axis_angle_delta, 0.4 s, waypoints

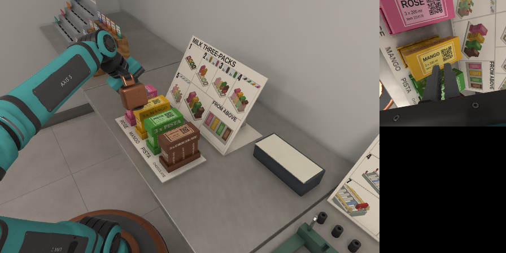R 369 188 188, 53 1 -85, 85 2 53, 7. Base. Camera 80 -555 694, 42 64 -64, 84 -54 0

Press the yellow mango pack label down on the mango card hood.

position: -2.8 0.0 3.0; rotation: -0.20 0.98 0.01 0.8; gripper: 4.7
base: 0.0 0.0 0.0
